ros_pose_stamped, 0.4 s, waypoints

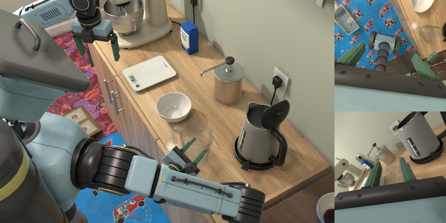R 336 -348 1014, 93 -34 -11, -35 -81 -48, 42. L 422 -8 1283, 0 0 -100, 0 -100 0, 110. Camera -395 -546 2056, 62 25 -75, 30 -95 -7
right_pose: {position: {x: 0.3355, y: -0.3482, z: 1.0141}, orientation: {x: -0.678, y: 0.307, z: -0.666, w: 0.051}}
right_gripper: {position: 0.0421}
left_pose: {position: {x: 0.4216, y: -0.0075, z: 1.2835}, orientation: {x: 1.000, y: 0.000, z: 0.000, w: 0.000}}
left_gripper: {position: 0.1100}

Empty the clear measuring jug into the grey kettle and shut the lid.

right_pose: {position: {x: 0.3739, y: -0.4833, z: 1.0649}, orientation: {x: -0.571, y: 0.458, z: -0.660, w: 0.169}}
left_pose: {position: {x: 0.4216, y: -0.0074, z: 1.2835}, orientation: {x: 1.000, y: 0.000, z: 0.000, w: 0.000}}
